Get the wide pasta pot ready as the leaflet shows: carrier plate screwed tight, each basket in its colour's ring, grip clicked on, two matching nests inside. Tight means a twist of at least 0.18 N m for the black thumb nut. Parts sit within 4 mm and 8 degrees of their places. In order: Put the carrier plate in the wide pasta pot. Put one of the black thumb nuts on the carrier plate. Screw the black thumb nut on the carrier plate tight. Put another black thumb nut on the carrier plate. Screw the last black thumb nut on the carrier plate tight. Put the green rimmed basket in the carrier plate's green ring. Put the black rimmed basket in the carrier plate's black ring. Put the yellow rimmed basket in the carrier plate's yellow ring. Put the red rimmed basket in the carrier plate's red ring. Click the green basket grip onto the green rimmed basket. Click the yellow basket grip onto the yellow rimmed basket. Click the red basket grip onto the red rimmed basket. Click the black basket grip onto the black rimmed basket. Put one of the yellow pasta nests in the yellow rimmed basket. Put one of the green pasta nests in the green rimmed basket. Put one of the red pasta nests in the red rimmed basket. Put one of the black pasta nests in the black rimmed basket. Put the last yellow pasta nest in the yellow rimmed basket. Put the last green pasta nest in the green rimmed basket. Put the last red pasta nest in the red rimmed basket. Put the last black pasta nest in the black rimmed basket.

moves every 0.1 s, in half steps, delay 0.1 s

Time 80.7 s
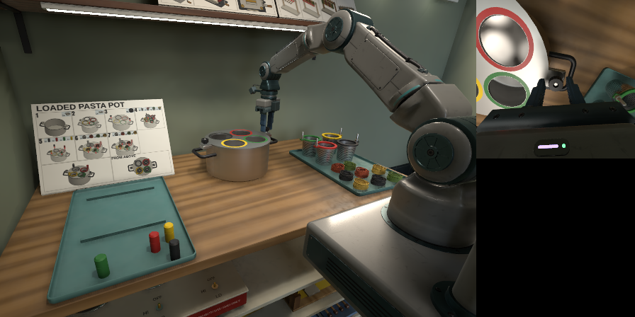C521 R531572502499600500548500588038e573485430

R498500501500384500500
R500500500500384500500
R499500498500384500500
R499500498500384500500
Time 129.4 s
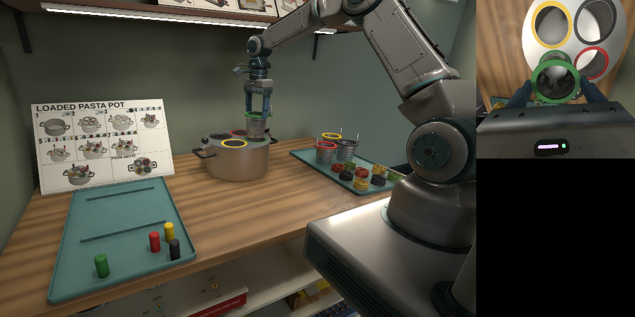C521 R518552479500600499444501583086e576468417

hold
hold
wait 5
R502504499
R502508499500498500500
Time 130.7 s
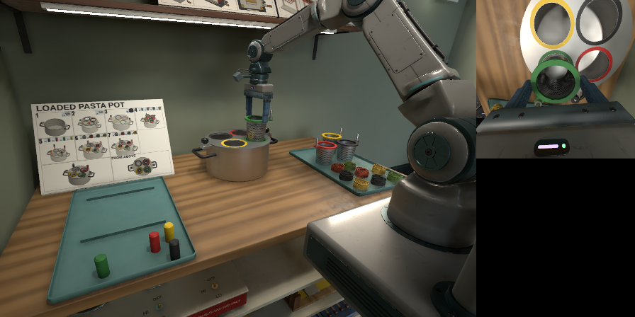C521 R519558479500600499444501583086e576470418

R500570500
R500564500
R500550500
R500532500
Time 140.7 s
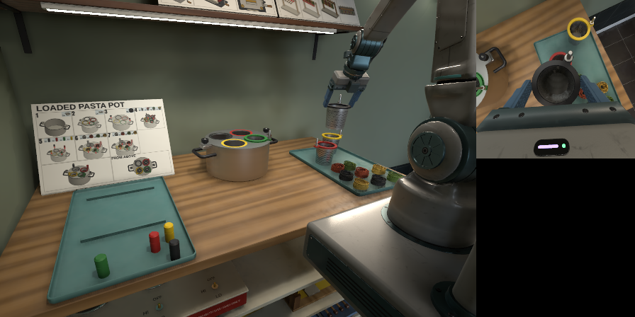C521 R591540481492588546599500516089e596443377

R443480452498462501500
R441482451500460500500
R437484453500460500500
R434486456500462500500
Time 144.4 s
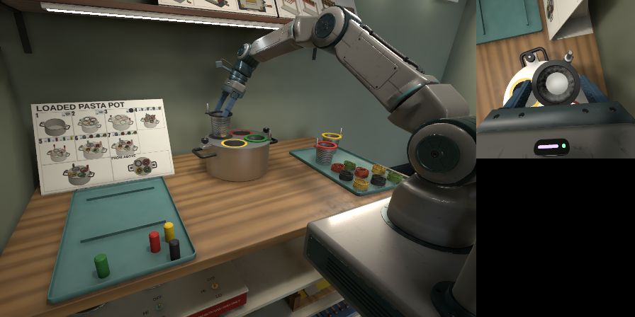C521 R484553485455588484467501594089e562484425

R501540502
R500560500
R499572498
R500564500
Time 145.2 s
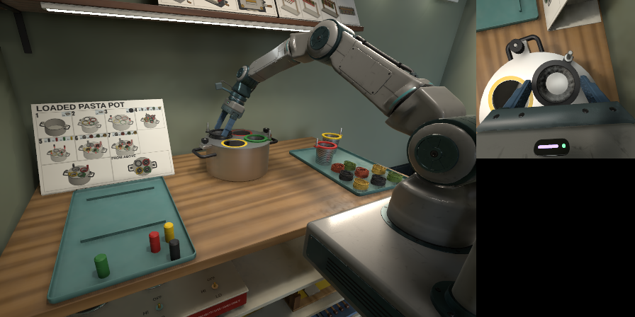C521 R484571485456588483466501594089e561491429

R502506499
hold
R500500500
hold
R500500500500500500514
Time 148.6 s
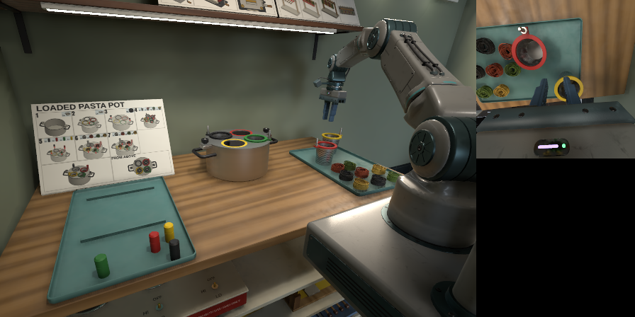C521 R606565523497600499462500593028e606491437

R563542520502500495500
R537538513501500497500
R516528506
R503514501
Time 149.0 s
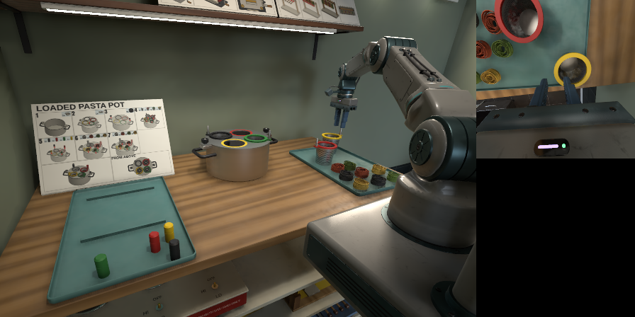C521 R618574526500600499462501592028e610499440

hold
hold
hold
R500512500500502500500
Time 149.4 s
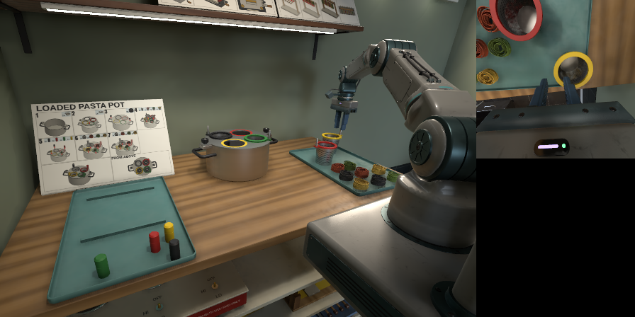C521 R618575526500600500462500592028e610499440

R497526499
R500538500500504500500
R500540500
R500536500
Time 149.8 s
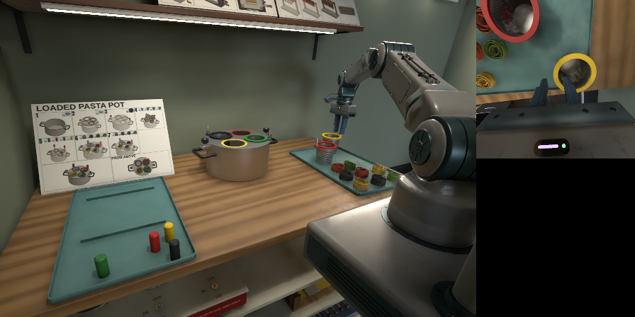C521 R618581526500600499464500593028e610501441

R500530500
R499524498
R500516500
R500508500
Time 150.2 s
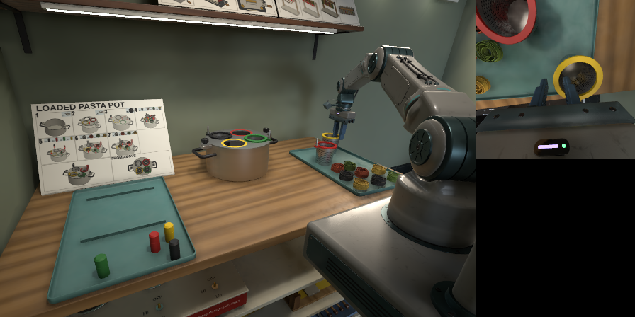C521 R617587526500600500464500593028e610503442

hold
hold
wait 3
R496498500
hold
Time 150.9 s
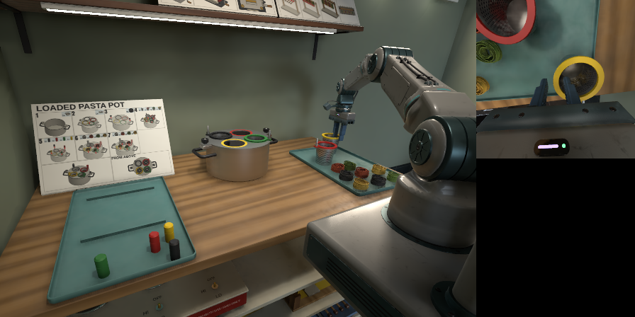C521 R617587526500600500464500593028e610503442

R498500501
hold
hold
R500500500500500500472
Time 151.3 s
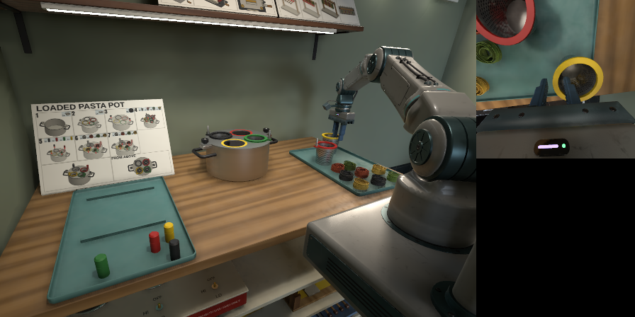C521 R617587526500600500464500593028e610504442

hold
hold
R499500498
R499496498
R497480499500502500500
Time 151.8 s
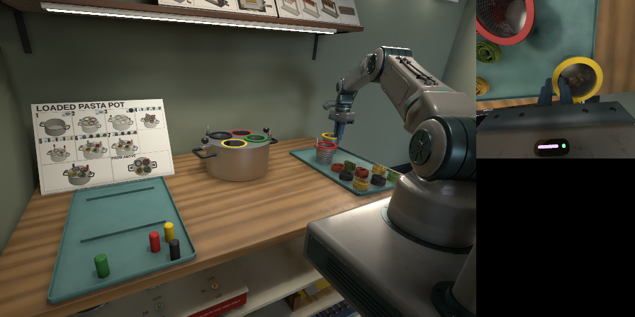C521 R617587526500600500464500593012e610503442

R493460499500504500500
R473438491500514500500e475458485
R451428482500526500500
R442428477500534500500
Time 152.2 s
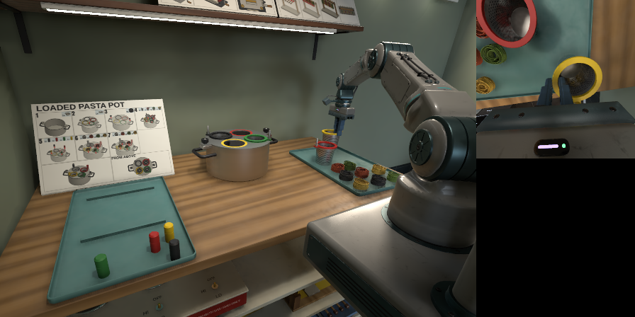C521 R614578525499600500470500595012e606495439

R446438475500536500500
R448444476500538500500
R445446473500538500500
R440444469500538500500
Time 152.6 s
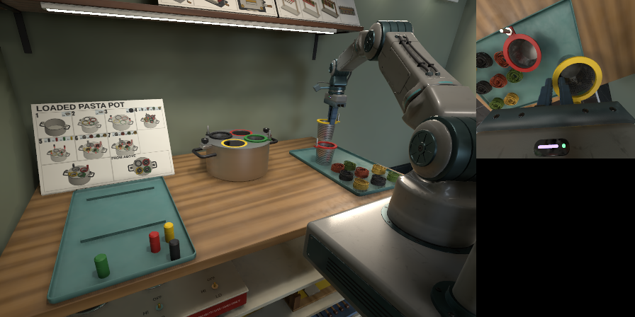C521 R602565520500600500497500600012e598484433

R436440464500538500500
R432438460500538500500
R427438455500538500500
R425440450500538500500
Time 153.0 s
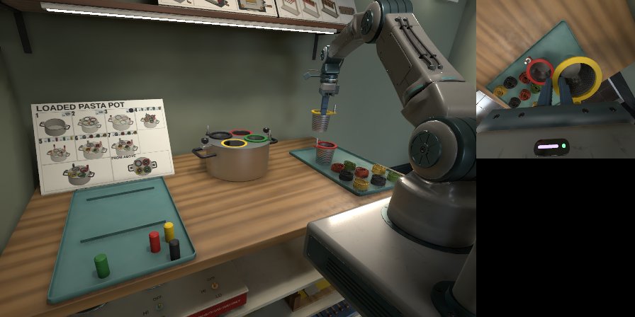C521 R588553512500600501524499597012e590473425

R426440447501538502500
R425444445501538502500
R425448445498538501500
R422456444498538501500
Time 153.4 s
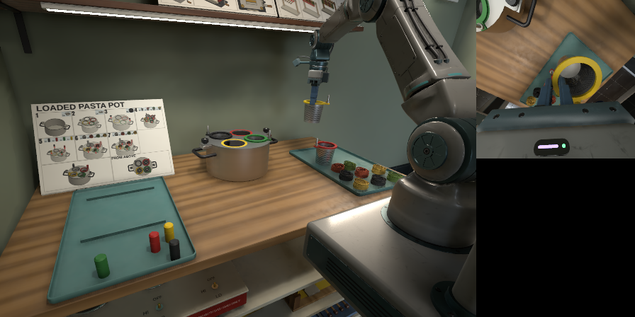C521 R573541501499600501550499587012e583464414

R424460444500538500500
R427466442500538500500
R428470444500538500500
R428478448498538501500
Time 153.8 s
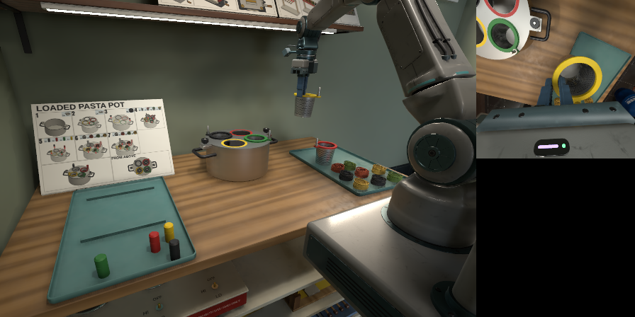C521 R557533489500600501572499570012e577457404

R429482450498538501500
R430486452500538500500
R429490454500538500500
R426496458500538500500
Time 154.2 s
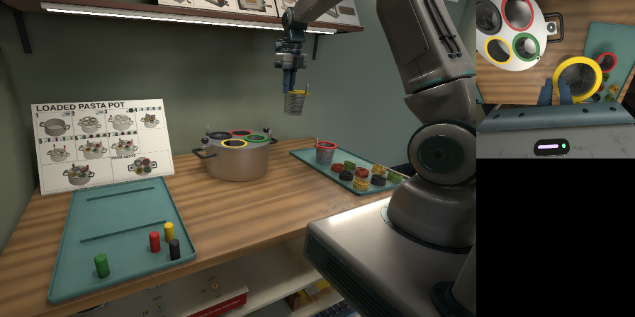C521 R542530479500600501588500548012e572455397

R425502461498538501500
R425508465498538501500
R426512467500540500500
R424518472500540500500
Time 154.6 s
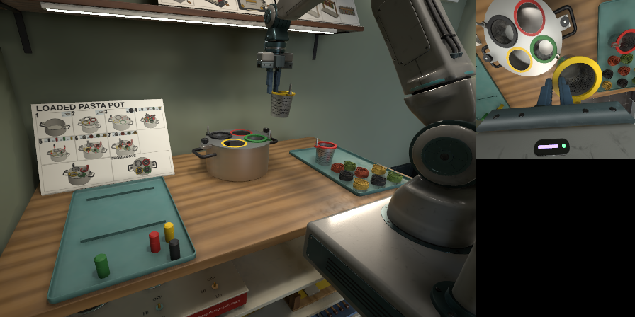C521 R527531471500600500598500522012e566456394

R419524475500538500500
R411534481500536500500
R404540486500534500500
R402548494500528500500
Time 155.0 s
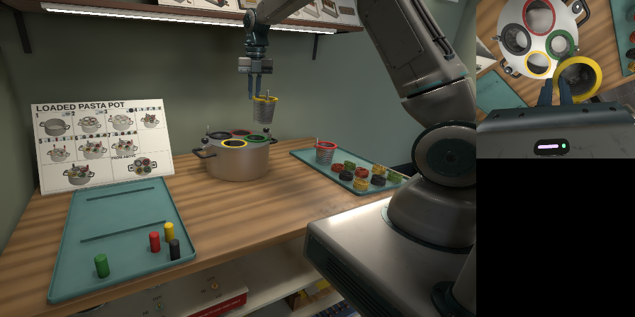C521 R510536466500600500600500494012e555461395

R408552502501520502500
R424552508501514502500
R444548509
R469538509
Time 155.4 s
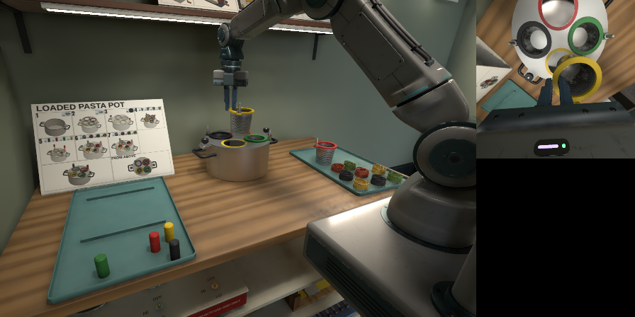C521 R492547467500600500598500480012e544472399

R487526504
R498512501500502500500
hold
hold
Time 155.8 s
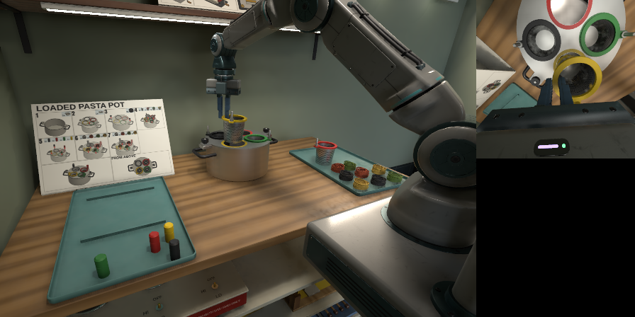C521 R489552468500600501598500479012e543474400

hold
R501498497
hold
R500504500499500498500
R502510499498502496500
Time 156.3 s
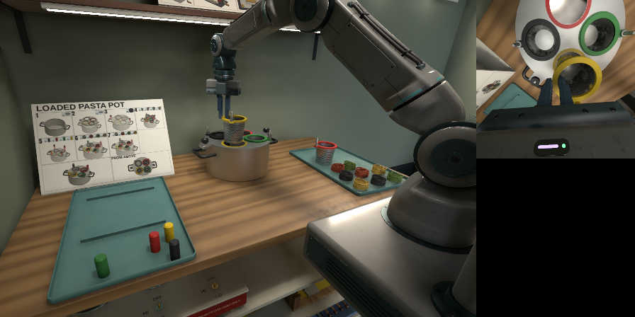C521 R489552467500600501598500479012e543474400

R502516499e488510497
R502520499500502496500
R500540500
R501560502
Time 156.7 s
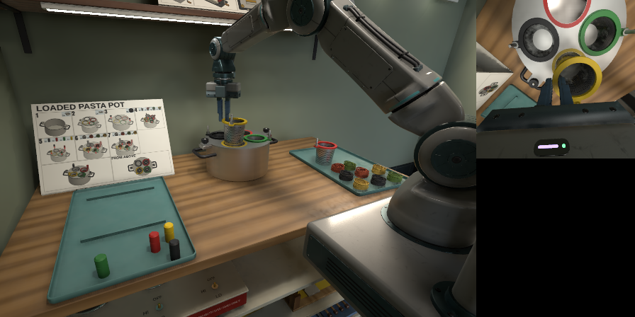C521 R489556467503600500598497478012e540477400

R502572499
R502564499
R502550499
R501532502
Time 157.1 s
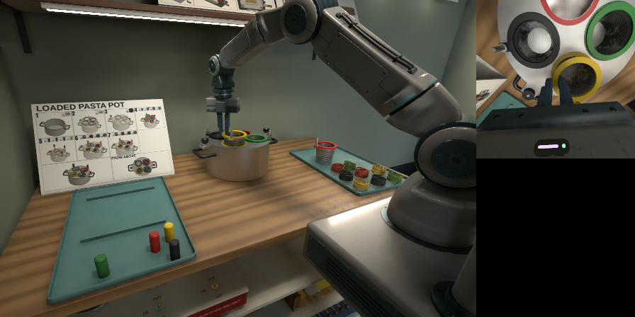C521 R489570467503600500598497478012e538481402

R500520500
R500512500
R500506500
hold
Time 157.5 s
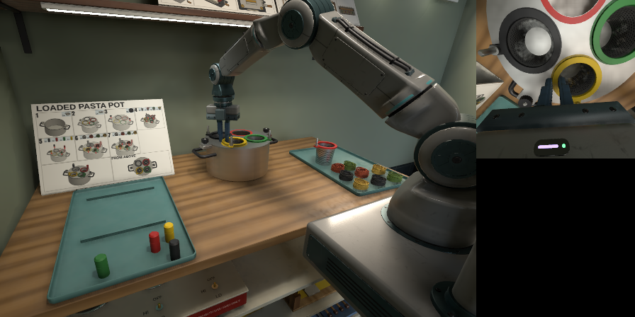C521 R489574467503600500598497478012e537482403

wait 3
R503500501
hold
hold
R503500501500502500514
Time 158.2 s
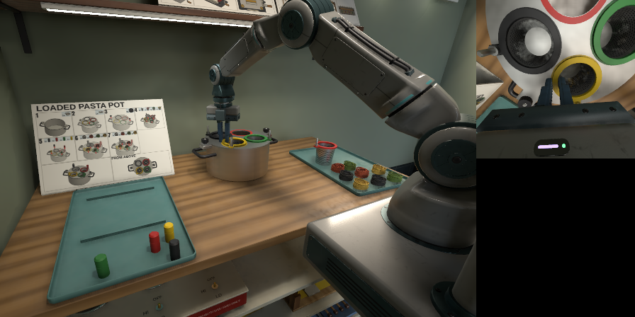C521 R489574467503600500598497478012e537482403

hold
R503500501500500500500
hold
R500490500
R502472499
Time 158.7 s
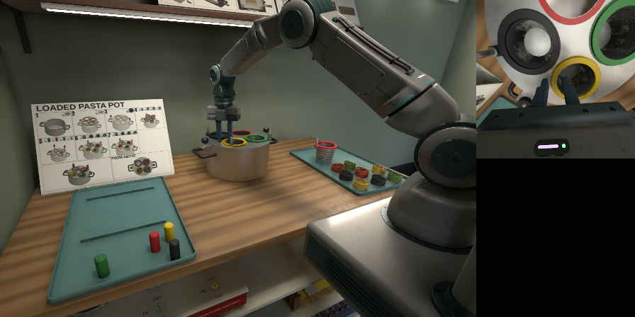C521 R490574467503600500597497478026e537481403

R521454507502494499521
R553444519502486499500
R577450527504476500521
R586464530507468501500
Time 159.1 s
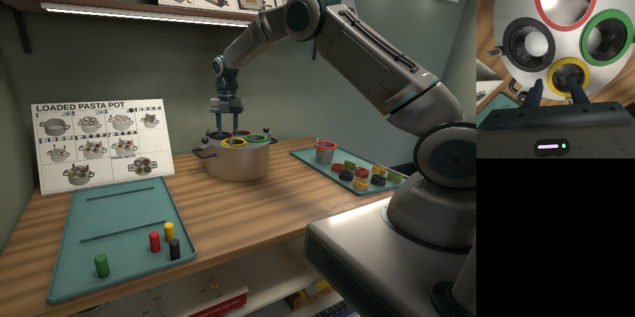C521 R497564470503600501599497484061e544474402

R577478525509464500517
R566486521509462500500
R561492521509462500517
R560492522507462501500
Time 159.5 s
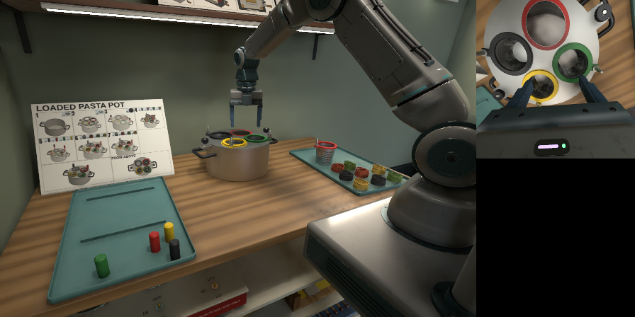C521 R512560475501600508599498510099e554466401

R560494522507462501500
R560496522508462503500
R560496522508462503500
R562496523508462503500
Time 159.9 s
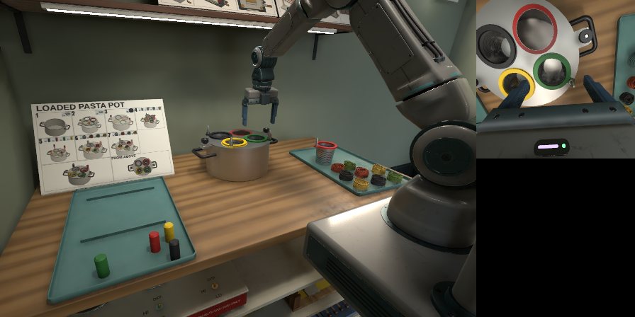C521 R524559480496599513593498537102e563461402

R560498522507462505500
R561498520507462505500
R561498520507462505500
R561500520505462506500
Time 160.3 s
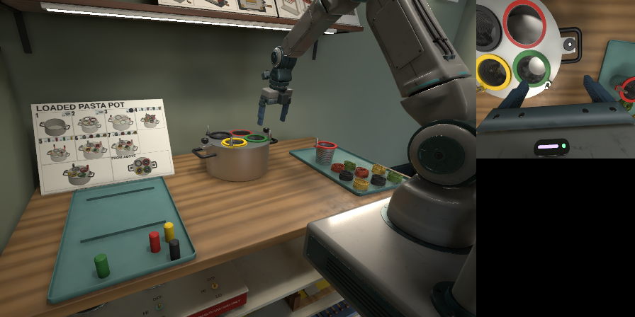C521 R537559485489598517579498561102e574458403

R561502521505464506500
R561502521505462506500
R559502520505462506500
R557504521503462507500
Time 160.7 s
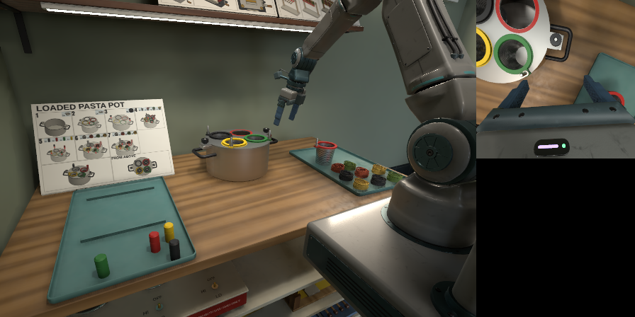C521 R549559489480597516560499580102e586458407

R556506519503462507500
R557506517503462510500
R560504518503462510500
R560506518502462508500
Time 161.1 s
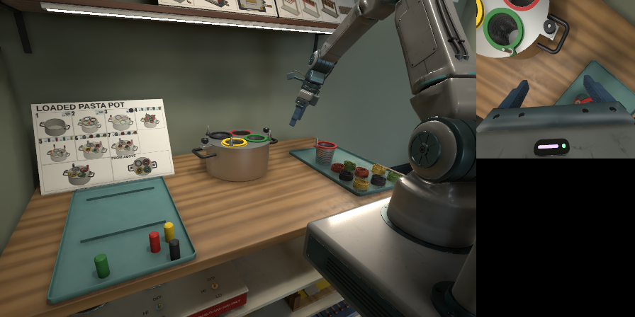C521 R561560493470595512536500593102e598461412

R558508519502462508500
R556508515502462508500
R559510516500462509500
R559512516500462509500
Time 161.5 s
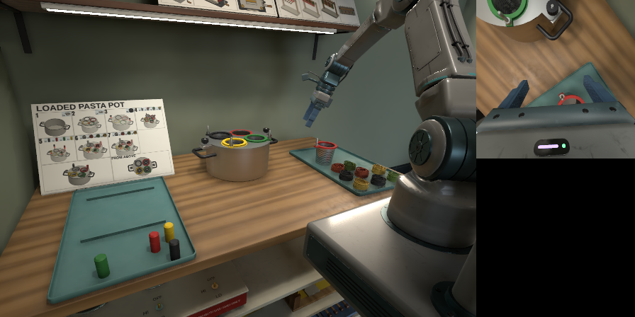C521 R573561496463593503509500600102e608466418

R561514515500462509500
R561514515500462509500
R568518516497462508500
R574526520497464508500
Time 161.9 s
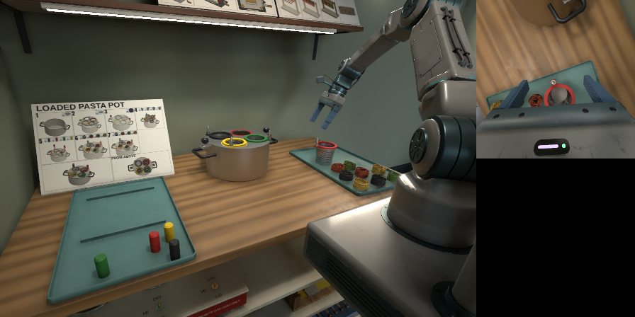C521 R585564499458590492481500598102e618476425

R574536520496470506500
R565544515497480504500
R540542509499488503500
R515534504
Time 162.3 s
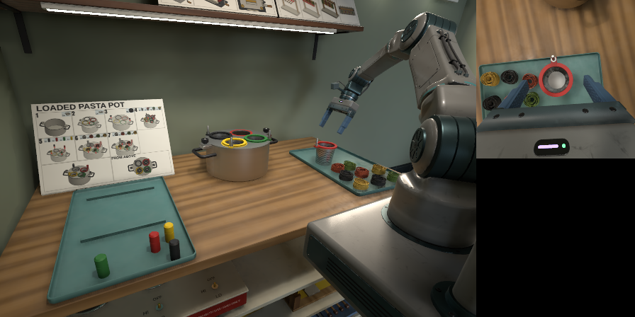C521 R600572503457588481463501593102e624489432

R500520500
hold
hold
R500500500
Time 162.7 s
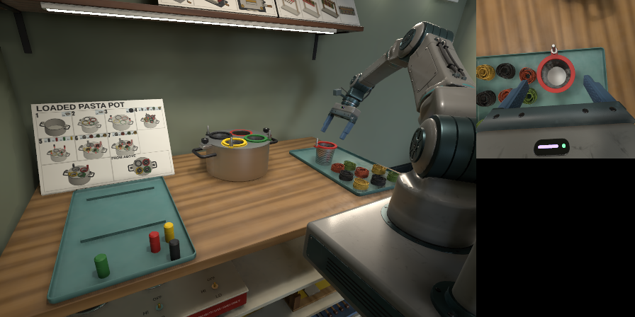C521 R600575503456588481462501592102e625490433

hold
R496506497
R491516495
R484528494500502500500
R481536494
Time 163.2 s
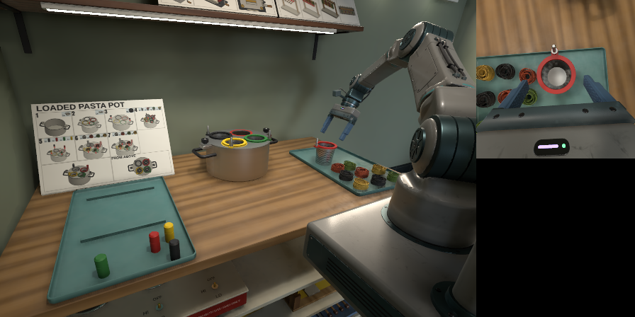C521 R599577503456588481462501592102e624491433

R483536493500502500500
R487530495
R489522496
R491518495
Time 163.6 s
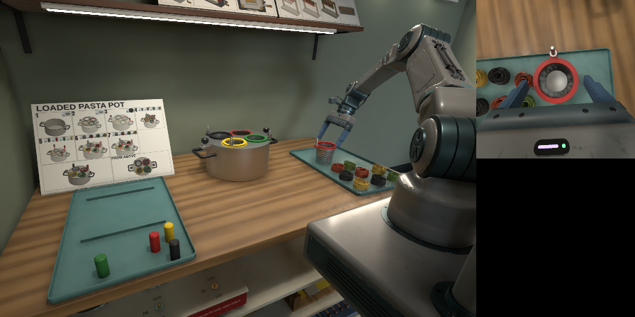C521 R596584501456588482463501593102e624492434

R495510498
R499504498
hold
hold
